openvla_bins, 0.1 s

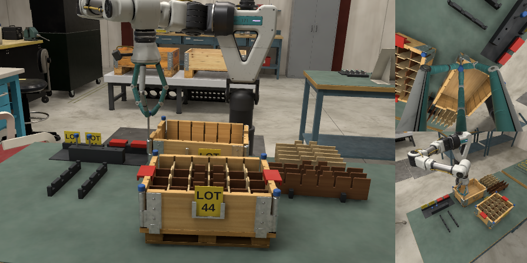R -145 -56 1098, 0 95 31, 13 -31 94, 10, tips 0 -12 198, 9 6 198, -10 6 198. Base. Camera 507, 2 -95 -31

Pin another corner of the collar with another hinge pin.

128 133 129 128 128 128 15 128 128 128 128 128 128 128 128 128 128 128 128
